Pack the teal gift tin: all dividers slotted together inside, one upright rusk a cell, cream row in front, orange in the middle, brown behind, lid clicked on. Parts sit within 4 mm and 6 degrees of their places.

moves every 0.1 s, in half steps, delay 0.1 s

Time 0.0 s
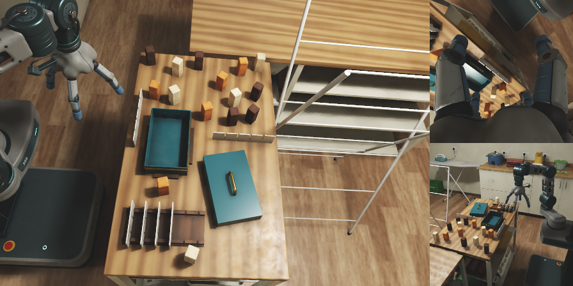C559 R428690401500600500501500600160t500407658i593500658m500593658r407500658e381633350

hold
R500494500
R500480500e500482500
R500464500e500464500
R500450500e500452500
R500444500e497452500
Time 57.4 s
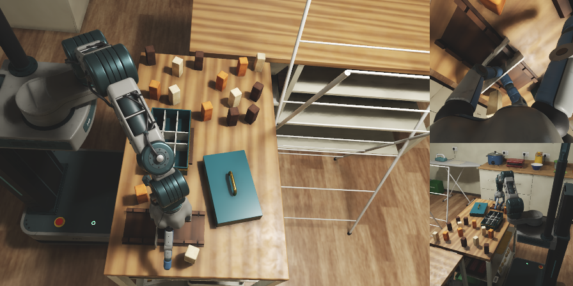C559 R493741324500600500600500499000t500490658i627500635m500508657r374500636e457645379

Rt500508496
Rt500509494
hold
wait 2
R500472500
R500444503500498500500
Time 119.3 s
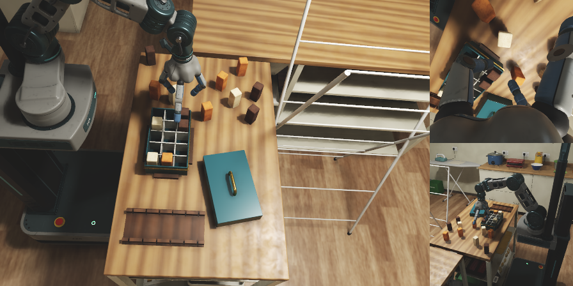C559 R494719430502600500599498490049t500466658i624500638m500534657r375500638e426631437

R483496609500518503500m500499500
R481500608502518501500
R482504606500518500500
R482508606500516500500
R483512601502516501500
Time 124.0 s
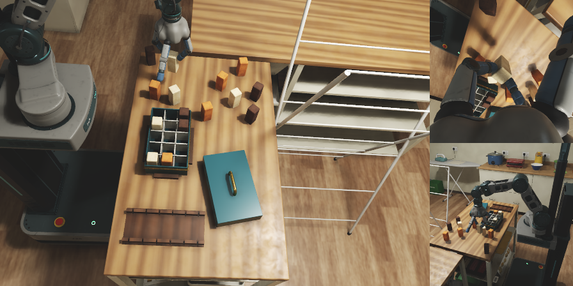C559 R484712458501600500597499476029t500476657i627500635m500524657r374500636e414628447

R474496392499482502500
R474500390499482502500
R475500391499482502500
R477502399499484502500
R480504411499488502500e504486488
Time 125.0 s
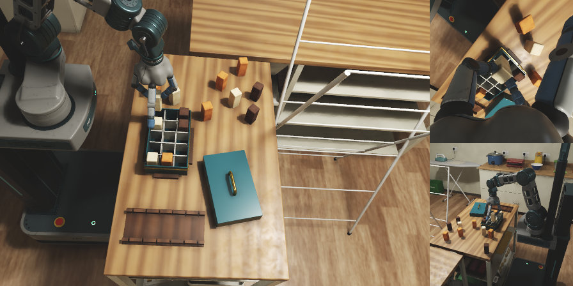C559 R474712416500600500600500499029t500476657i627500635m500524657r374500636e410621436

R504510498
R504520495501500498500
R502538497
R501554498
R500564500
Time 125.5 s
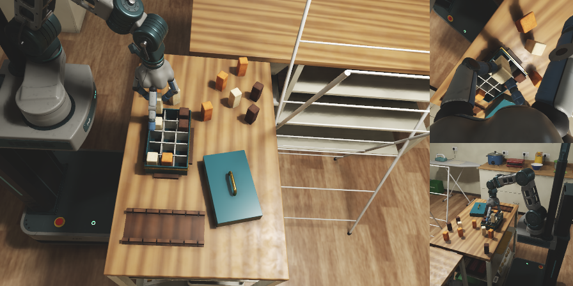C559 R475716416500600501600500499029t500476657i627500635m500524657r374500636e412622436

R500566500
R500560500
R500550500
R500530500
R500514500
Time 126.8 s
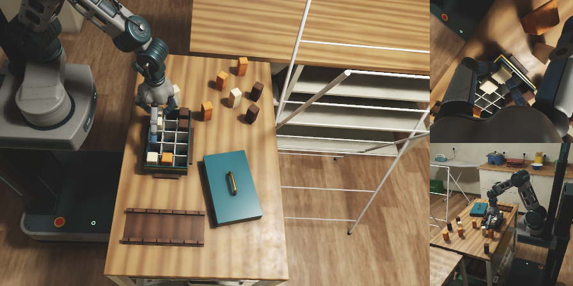C559 R475734416500600501600500499032t500474657i627500635m500525658r374500636e419626433

R498446506i498500502
R493436534500496500500t500495500r502500502
R487442565500490500500
R481458590500486500500i499500501e453490528
R479476601499486502500e458496527
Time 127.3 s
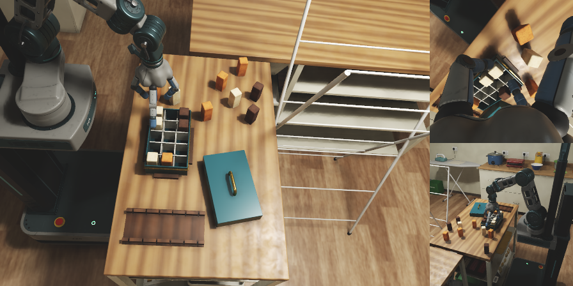C559 R473720425501600500600499504049t500466657i625500637m500534658r375500638e411622438

R478488605499486502500
R478494608502486501500
R478498608502486501500
R478498608500484500500
R480502609500484500500
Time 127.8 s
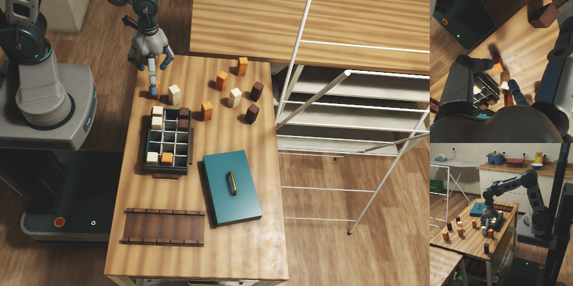C559 R467718453500600500599500516049t500466657i625500638m500534658r376500638e403621445

R478504608503486500500
R480508606503486500500
R479514604502486501500e503516534
R483526589500488500500e507522535
R486532567500490500500
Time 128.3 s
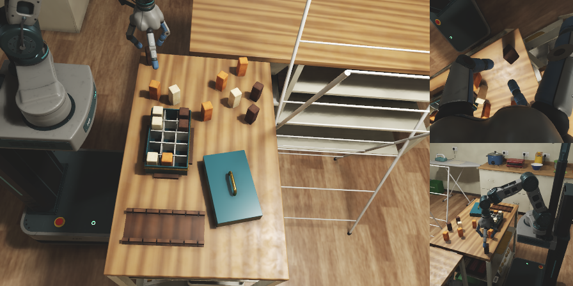C559 R462720480500600500596501529049t500466657i625500638m500534658r376500638e402623453

R493524534
R499512512503498500500
hold
hold
R501500498
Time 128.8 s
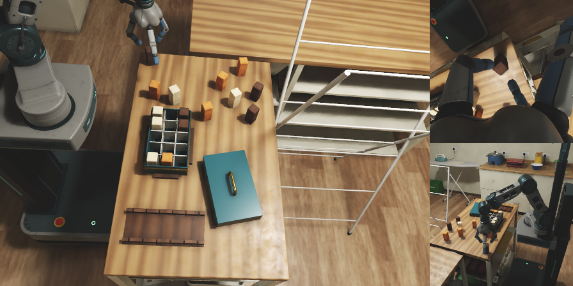C559 R460725487500600500595500532049t500466657i625500638m500534658r376500638e404626457

hold
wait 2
R502522497500498500500
R505542494
R505548494500498500500
R501536496
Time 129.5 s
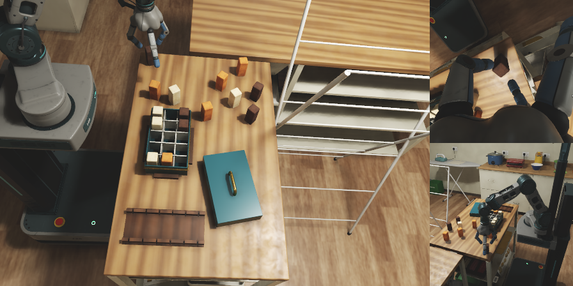C559 R461729486500600500594500533049t500466657i625500638m500534658r376500638e406627457

R498522499
R500510500
hold
hold
hold
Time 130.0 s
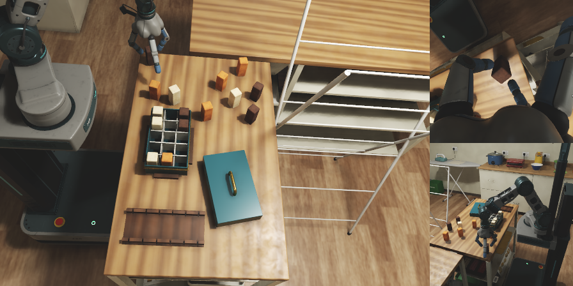C559 R461734486500600500594500533049t500466657i625500638m500534658r376500638e408628458

Rt500510500i502500498m500493500r498500498
hold
Ri502500498m500493500r498500498
Rm500495500
hold
hold
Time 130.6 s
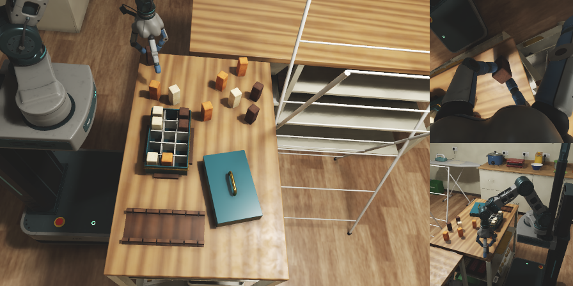C559 R461734486500600500594500533032t500475658i626500636m500526658r374500636e408628458

Rm500497499
Rt500501500m500496499
Rt500502500m500494499
Rm500494498
Rt500503499
Rt500504498
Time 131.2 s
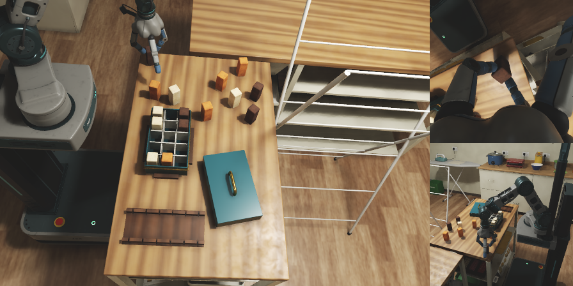C559 R461734486500600500594500533030t500475658i626500636m500524658r374500636e408628458

Rt500505497
R501484498
R501456496500502500500
R507430483501506498500
R514416461500508500500
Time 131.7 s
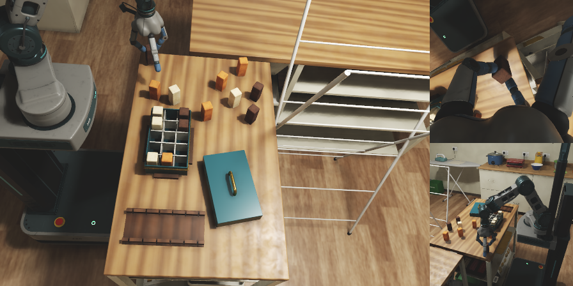C559 R461730486500600500594500533029t500476657i626500636m500525658r374500636e407627457

R524420436500510500500
R533436417499512502500
R538456404499512502500
R541472396499510502500e508498471
R540484393499510502500
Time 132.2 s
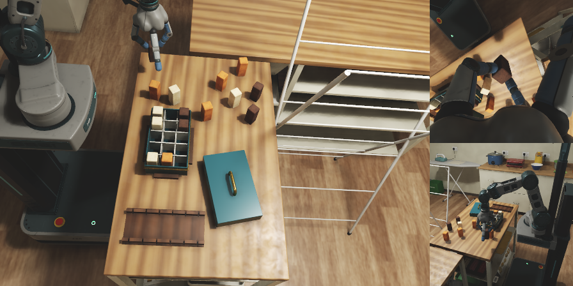C559 R468713469500600501597499524029t500476657i626500636m500525658r374500636e403621450

R539492392499510502500
R542498392500512500500
R542500395498512499500
R540500393498512499500
R540500393499510502500
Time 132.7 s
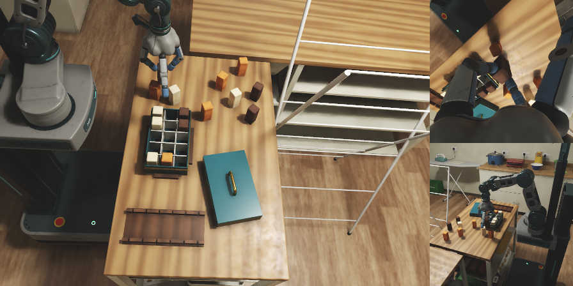C559 R478710441500600501599500515029t500476657i626500636m500525658r374500636e410621443

R542500392499510502500
R542500392498512499500e550518465
R540502393498512499500
R538502394500510500500
R538502399500510500500
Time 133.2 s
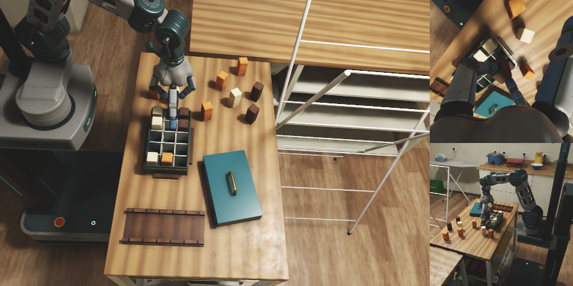C559 R489710413499600500600501505029t500476657i626500636m500525658r374500636e424625434

R535504411498508499500
R523504438498506499500
R511506471
hold
hold
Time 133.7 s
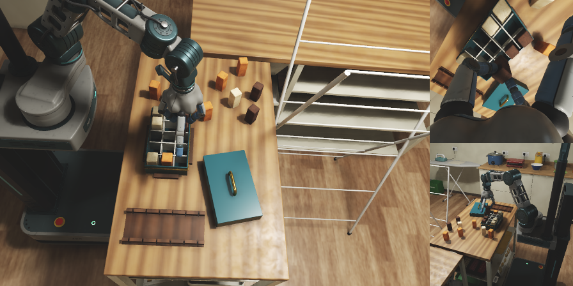C559 R496712394499600501600501499029t500476657i626500636m500525658r374500636e435628426

hold
hold
R501508498501500496500
R502520497501500491500
R502538497503500492500
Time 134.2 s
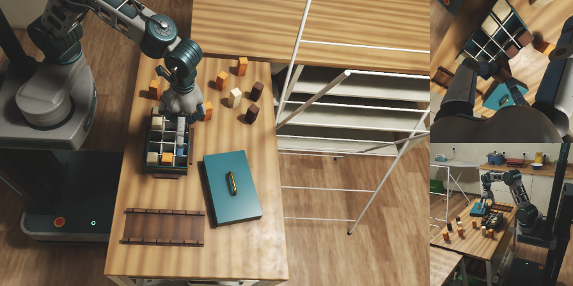C559 R496712394500600500600500499029t500477657i626500636m500525658r374500636e434628426

R501554498e503518490
R500566500
R500566500
R500560500498500499500
R500550500
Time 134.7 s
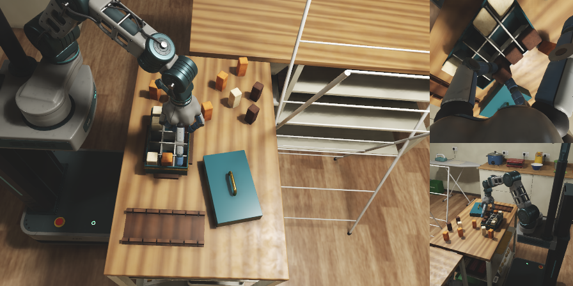C559 R496726393504600502600496499029t500477657i626500636m500525658r374500636e436632423

R499530502
R500514500
hold
hold
hold
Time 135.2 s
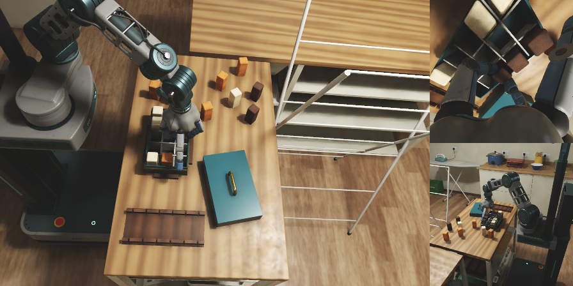C559 R497734394504600501600496499029t500477657i626500636m500525658r374500636e438634423

Rt500499501m500500499
Rt500500501m500500499
Rt500499500m500501500
R500494500t500497499m500503500
R500468500t500495499m500505500
R504444505500498500500t500491500i499500501m500509500r501500501
R528444530502488501500t500493501i498500502m500507500
R557458558500478503500m500504500r502500502
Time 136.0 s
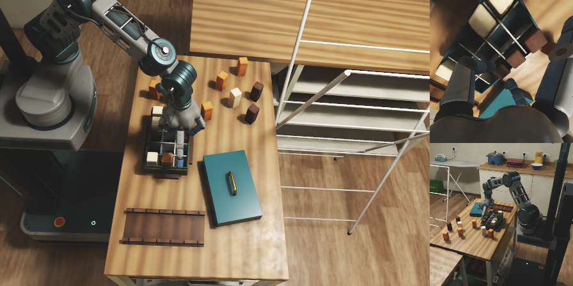C559 R497728394504600501600496499041t500471657i626500636m500530658r374500636e436632424

R574476576498472503500
R577486581499470502500e544526527
R577494581499470502500
R579498582499472502500
R581502583500472500500
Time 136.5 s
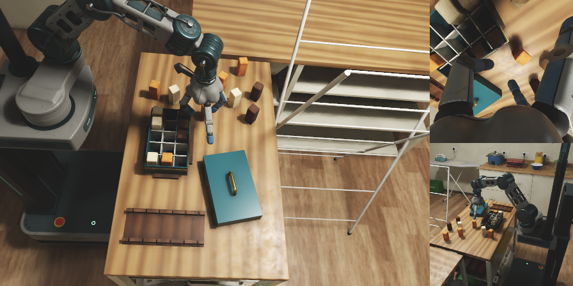C559 R514721412502600501597498523049t500466658i625500638m500534658r376500638e446636431

R579502582500472500500
R577502581500472500500
R577506581500472500500
R567514571500476500500
R553520556500482500500
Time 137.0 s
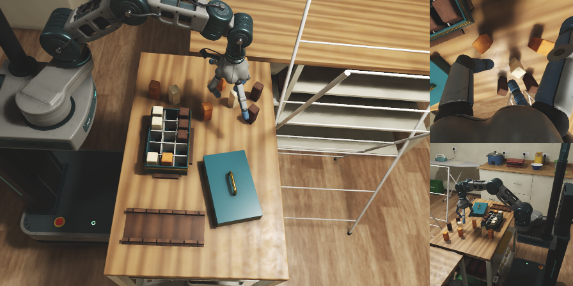C559 R534721434500600500588500547049t500466658i625500638m500534658r376500638e464645438

R531516532501490498500
R512510511e508518503
Re496506499
hold
hold
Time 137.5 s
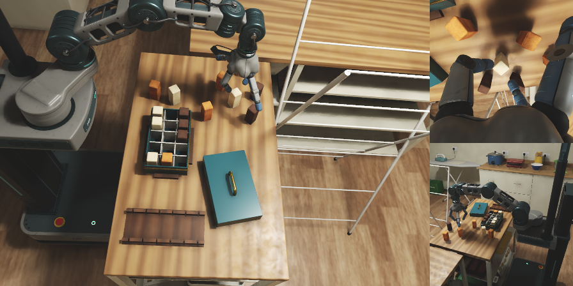C559 R542725442500600500584500554049t500466658i625500638m500534658r376500638e470651441

hold
hold
R501522498
R505542496
R505548496
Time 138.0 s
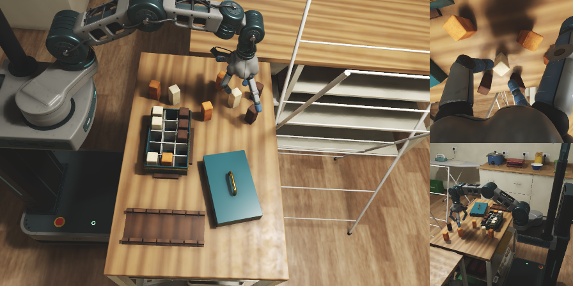C559 R542728441500600500584500554049t500466658i625500638m500534658r376500638e470651440

R501538498
R500522500
R500510500498498499500
hold
R500500500500500500500
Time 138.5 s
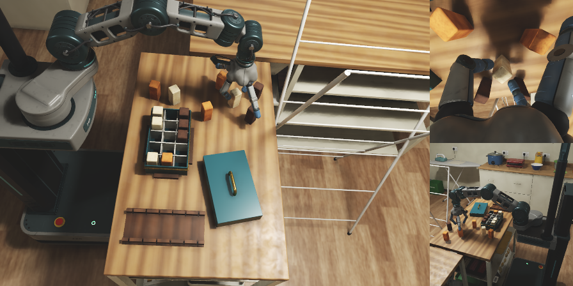C559 R543735441500600500584500555049t500466658i625500638m500534658r376500638e472654440

hold
hold
hold
Rt500510500i502500498m500493500r498500498
hold
Rt500508500i502500498m500493500
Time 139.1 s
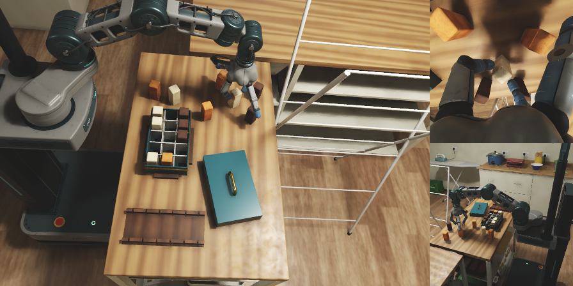C559 R543735441500600500584500555042t500471658i625500637m500531658r375500637e472654440

Rm500494500
hold
hold
Rt500501499m500497499
Rm500496499
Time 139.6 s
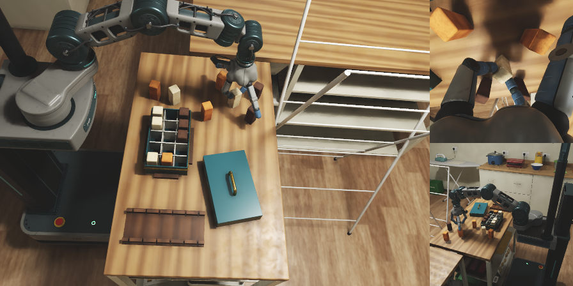C559 R543734441500600500584500555031t500475658i626500636m500525658r374500636e472654440

Rt500502498m500495498
hold
Rt500503499m500495498
Rt500504500
hold
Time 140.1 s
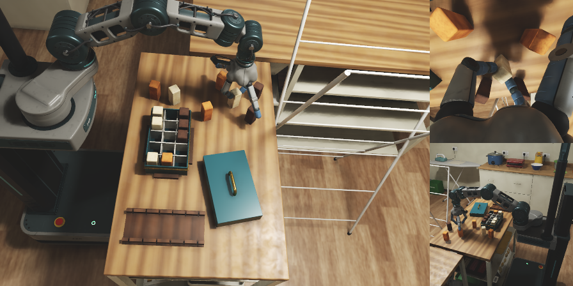C559 R543735441500600500584500555030t500475657i626500636m500524658r374500636e472654440

R498484499500502500500
R497456498500506500500
R485432489500510500500
R468418479500514500500e464462496
R447420464500518500500
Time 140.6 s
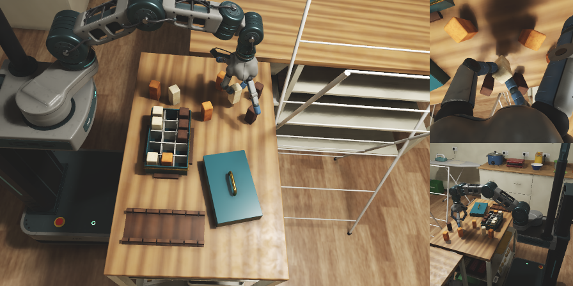C559 R541725440500600500587500550029t500476658i626500636m500524658r374500636e470650440

R431434452500520500500
R418456443499520502500
R413472439499520502500
R409482439499520502500
R407490437500520503500
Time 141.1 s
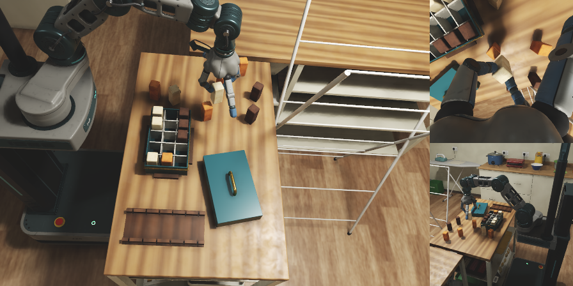C559 R521712426501600500594499534029t500476658i626500636m500524658r374500636e452637437

R407496435500520503500
R408500436499520502500
R407500437499520502500e431478487
R407500437500520503500
R407500435500520503500
